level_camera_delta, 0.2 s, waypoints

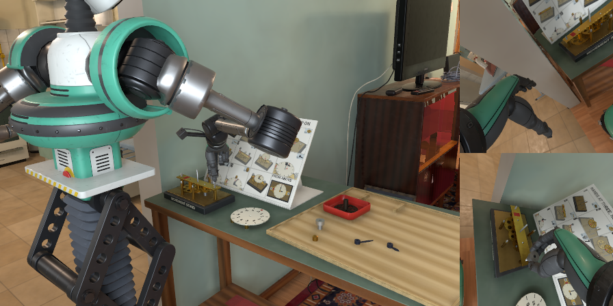R -74 458 1264, 1 100 0, -7 0 100, 16, tips 15 29 124, 25 60 126, 7 59 125, -10 43 56, -22 41 51. L -455 449 1377, 0 100 0, -68 0 -73, 96, tips 15 12 123, 21 -106 124, 4 -106 125, -13 -107 122, -28 -104 102. Base. Camera 1390, -1 29 96, 100 5 0

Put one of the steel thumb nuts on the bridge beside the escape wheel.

R500506500500500500485t504517495i498489496m500494498r500500500l500500500 L500500500
